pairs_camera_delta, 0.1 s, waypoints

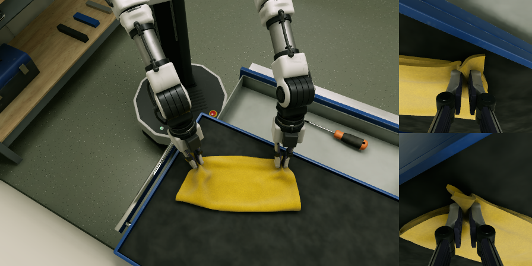R -10 77 849, 23 68 70, 82 -52 23, 8. L 222 77 836, 2 78 63, 100 3 -7, 7. Camera 1766, -5 -48 -88

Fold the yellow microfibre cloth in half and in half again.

R: position x=-4 y=+4 z=+0 rotation rx=-0.2 ry=-0.4 rz=+0.2 grip=+23 | L: position x=+4 y=+1 z=+1 grip=+19
